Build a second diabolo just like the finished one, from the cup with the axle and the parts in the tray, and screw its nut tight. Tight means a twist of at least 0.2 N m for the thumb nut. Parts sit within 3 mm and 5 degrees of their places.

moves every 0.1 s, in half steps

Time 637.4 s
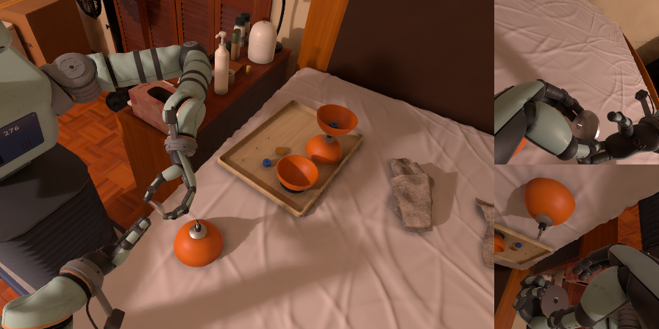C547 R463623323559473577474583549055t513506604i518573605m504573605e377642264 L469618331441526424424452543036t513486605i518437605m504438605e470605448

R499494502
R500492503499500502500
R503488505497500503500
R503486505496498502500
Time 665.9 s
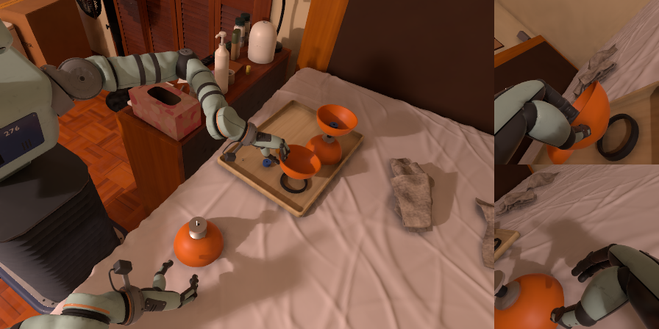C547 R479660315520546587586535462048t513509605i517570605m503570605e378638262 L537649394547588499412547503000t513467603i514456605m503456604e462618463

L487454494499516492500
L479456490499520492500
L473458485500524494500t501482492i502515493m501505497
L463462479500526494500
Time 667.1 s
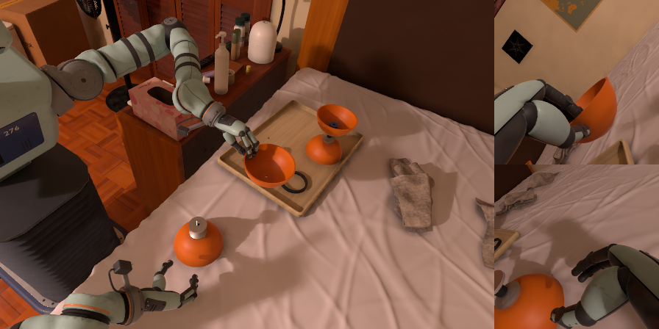C547 R479660315520546587586535462048t513509605i517570605m503570605e378638262 L512630379551581471431558543000t512466603i518456605m504454605e453600473

L453496468498524499500
L455498470498524499500
L452498470500526500500
L452498470500526500500e505500494
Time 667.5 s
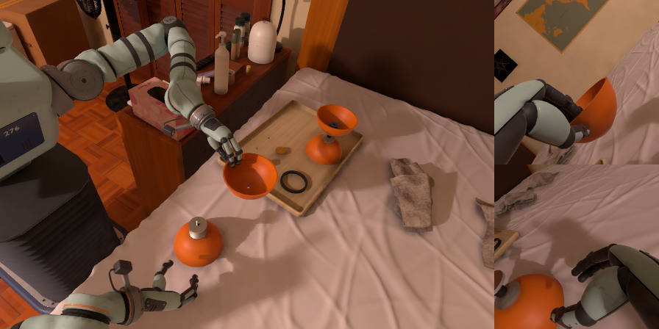C547 R479660315520546587586535462048t513509605i517570605m503570605e378638262 L501630371544581461442559556000t512466603i518456605m503454605e452600473

L453498468500526500500
L453494468500526500500
L452494467499526502500
L452496467497526500500t503483493i498512495
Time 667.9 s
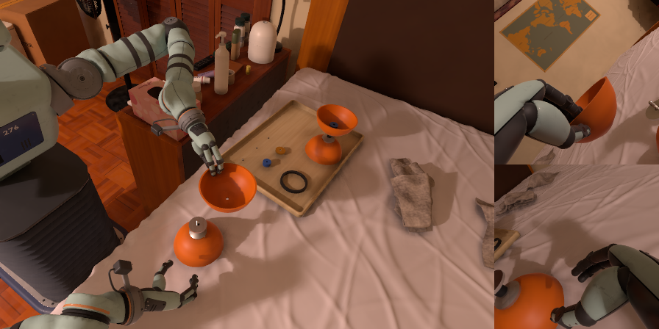C547 R479660315520546587586535462048t513509605i517570605m503570605e378638263 L490630363536581453454559567000t512466603i518456605m503454605e454600472

L453498468498526499500
L455496470500522500500
L460496474500520500500i500514494
L468496478500516500500
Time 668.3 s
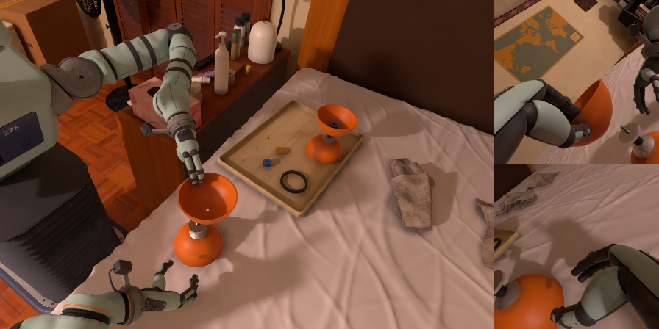C547 R479660315520546587586535462048t513509605i517570605m503570605e378638263 L481630356527581447467559573000t513466603i518455605m503455605e456603470

L478498486500510500500
L487498494500506500500t501482492i495509496
hold
L497496500
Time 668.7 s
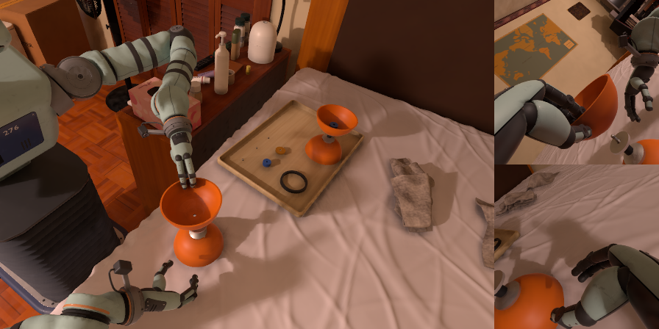C547 R479660315520546587586535462048t513509605i517570605m503570605e378638263 L478630354524581446470559575000t513468604i521457605m504454605e457604469

L497496500497500500500t503481492i497510495
hold
Lt503482492i498512494
hold
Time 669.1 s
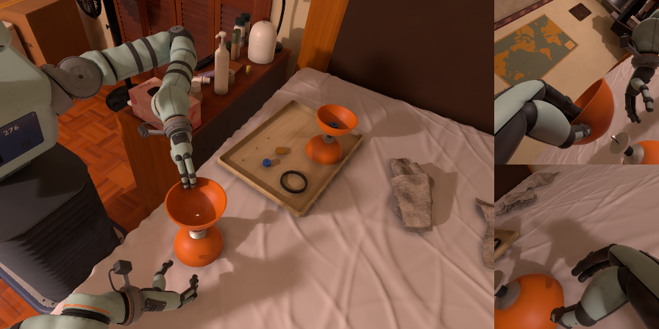C547 R479660315520546587586535462048t513509605i517570605m503570605e378638263 L478630354524580446470559575000t513466604i517455605m503454605e457605469

L499498502500500500500
L500502503500500503500t503483493i501514494
L502506501
L500508500500500503500
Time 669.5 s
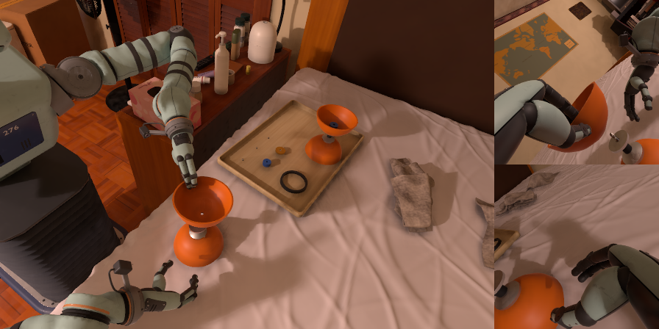C547 R479660315520546587586535462048t513509605i517570605m503570605e378638263 L479631354523581446469559575000t513466603i514455605m503456604e457605469

L500508500500500503500t501483493i503515493m500505497
L500508500500500503500
L497506500
L496504502
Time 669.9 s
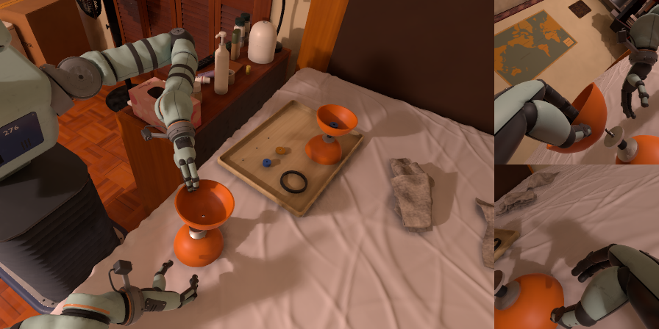C547 R479660315520546587586535462048t513509605i517570605m503570605e378638263 L479634354521581446468558575000t513467604i514456605m503457604e458606469

hold
hold
hold
L496494499t500483492i502515493m501504498
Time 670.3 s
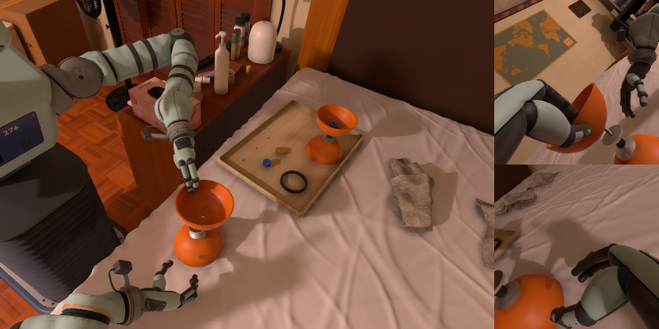C547 R479660315520546587586535462048t513509605i517570605m503570605e378638263 L479634354521582446468558575000t513467604i514456605m503457604e458606469

L494494498500500497500
L491494498501500496500
L490494497504500495500i498510495m501507496
L488494495504500495500i497507497m500509495
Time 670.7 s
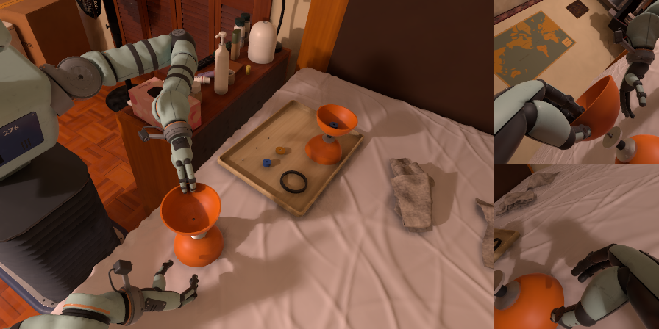C547 R479660315520546587586535462048t513509605i517570605m503570605e378638263 L478634354523582447469558576000t512467604i520458605m504454605e458607468

L487494497504500495500
L487494497504500495500i498509496
L488498495504500495500t501483493i498511495m501508496
L490500497504500495500
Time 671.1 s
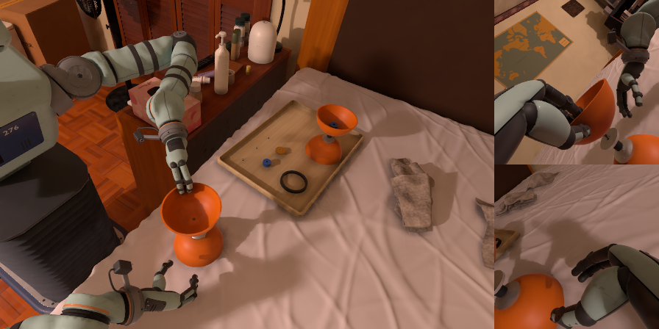C547 R479660315520546587586535462048t513509605i517570605m503570605e378638263 L476634353526583450471556578000t512467603i518456605m502454605e459607467

L491500495502500494500
L493500496
L496498499501500498500
hold
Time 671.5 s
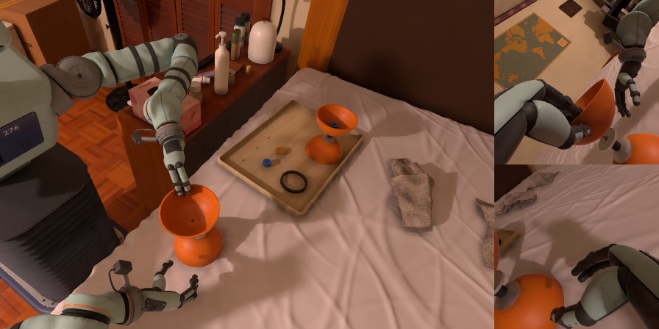C547 R479660315520546587586535462048t513509605i517570605m503570605e378638263 L475634352528583451473555579000t512467603i518456605m502454605e460608465

hold
L497494500
L499490502
L503490503
L507494504
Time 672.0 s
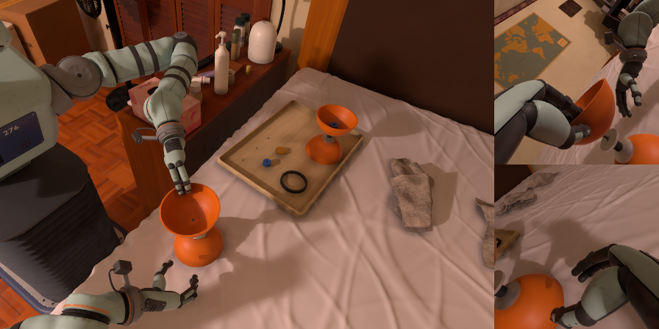C547 R479660315520546587586535462048t513509605i517570605m503570605e378638263 L476633352528583451473555579000t512467603i518456605m502454605e460607466

L507498504
L505498504
hold
hold
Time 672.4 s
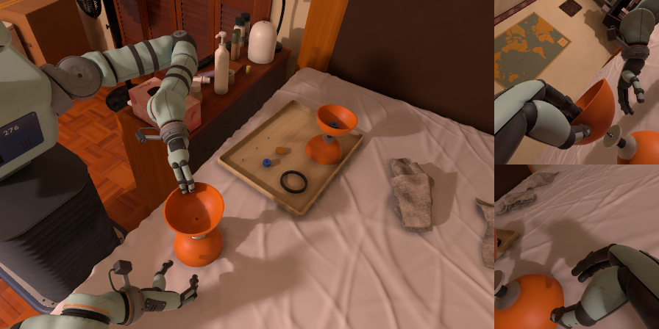C547 R479660315520546587586535462048t513509605i517570605m503570605e378638263 L477634353528583451473555579000t512467603i518456605m502454605e460607466

L497498500
hold
hold
hold
L497498500
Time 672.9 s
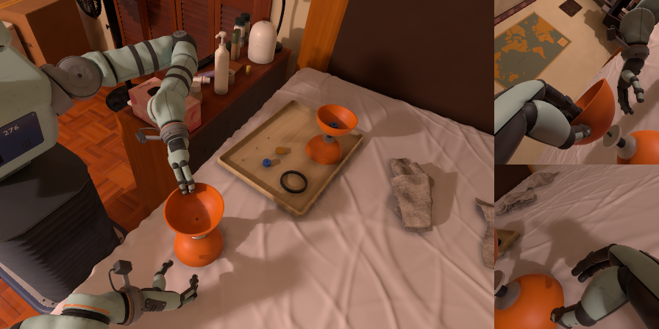C547 R479660315520546587586535462048t513509605i517570605m503570605e378638263 L477634353528583451473555579000t512467603i518456605m502454605e460607466

L499500502i499512494
L499502502
L497502500
L496500499i498511496
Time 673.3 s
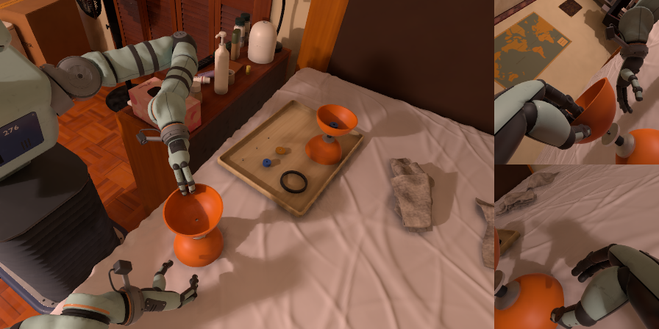C547 R479660315520546587586535462048t513509605i517570605m503570605e378638263 L477635353528583451473555579000t512467603i519456605m502455605e460608466

L497502500
L497504500
L498504499
L498504499
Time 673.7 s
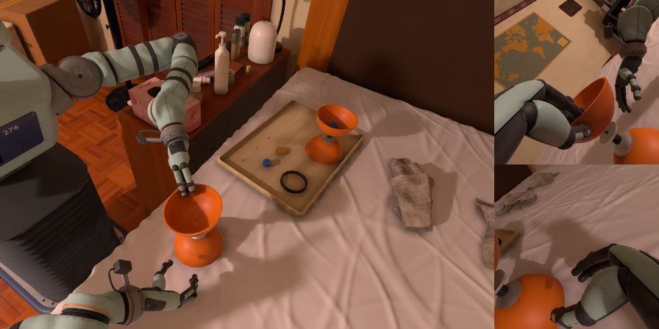C547 R479660315520546587586535462048t513509605i517570605m503570605e378638263 L477636353528583451473555579000t512467604i519457605m502455605e460609466

L498502499
hold
hold
hold
hold
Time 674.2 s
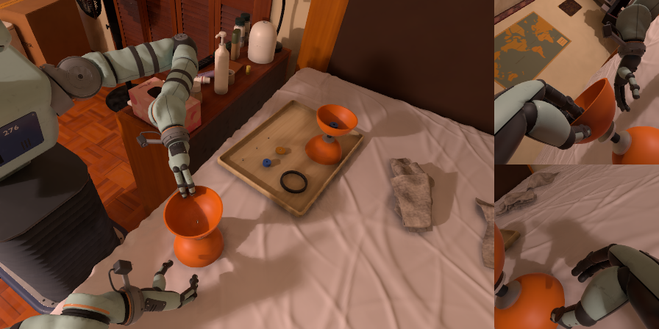C547 R479660315520546587586535462048t513509605i517570605m503570605e378638263 L477637353528583451473555579000t512467604i519457605m502455605e460609466

L499496502499500502500
L499498502497500503500
L499498502497500503500i497511494m502508495
L500500503496500505500
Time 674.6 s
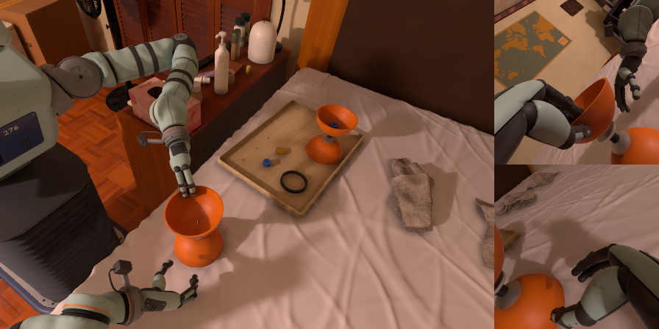C547 R479660315520546587586535462048t513509605i517570605m503570605e378638263 L478637353526583450471556578000t512467604i518457605m504455605e459609467

L502502501496500507500
L502502501498500506500
L500500503496500505500
L500500503496500505500
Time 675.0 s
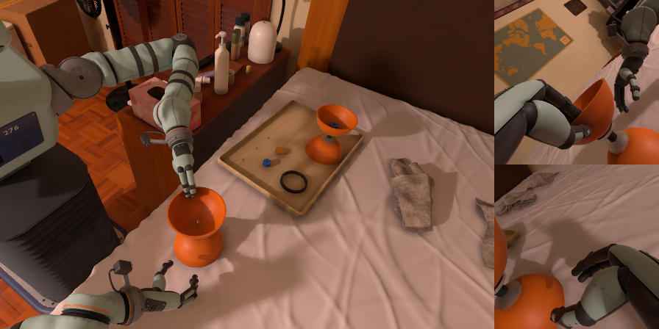C547 R479660315520546587586535462048t513509605i517570605m503570605e378638263 L478638354522583448469556577000t512467604i516457605m505455604e459609467

L499500502498500506500
L499498502
L499498502499500502500
hold
